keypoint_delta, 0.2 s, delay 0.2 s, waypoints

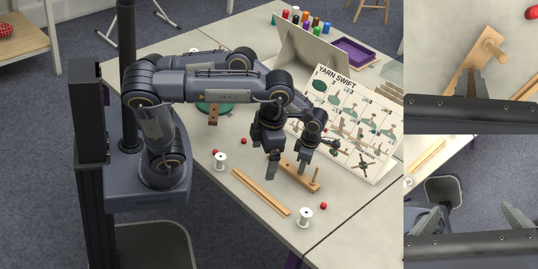R 217 846 881, 0 100 0, 19 0 -98, 110. L 446 1202 1215, 0 100 0, -38 0 -93, 9. Base. Camera 1260, 5 66 75, 100 -7 0

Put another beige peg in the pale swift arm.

R500500500500500501500499501 L490460530503500508497500492 B500500500
